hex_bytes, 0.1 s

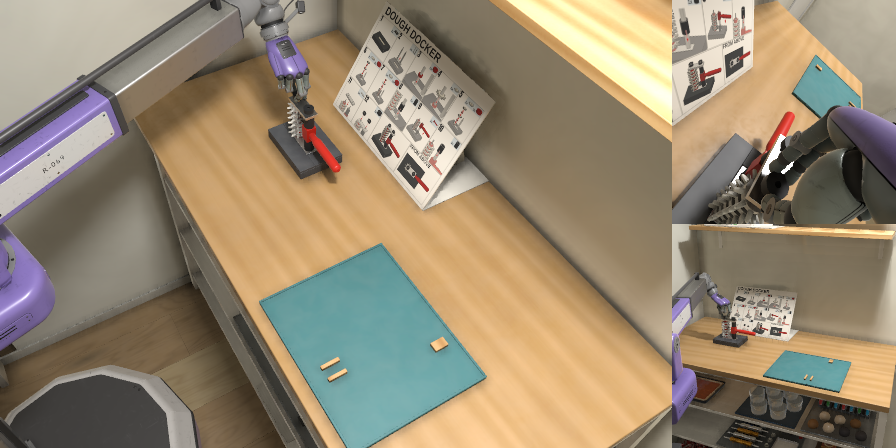R -89 1008 1208, 0 100 0, 52 0 -85, 17, tips 15 31 122, 24 64 123, 6 63 123, -8 28 64, -17 31 56. Base. Camera 1172, 0 78 63, 100 0 0

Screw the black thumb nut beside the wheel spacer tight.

8008008007FB801814F91800800800800800800800800800800800800800800800800800800
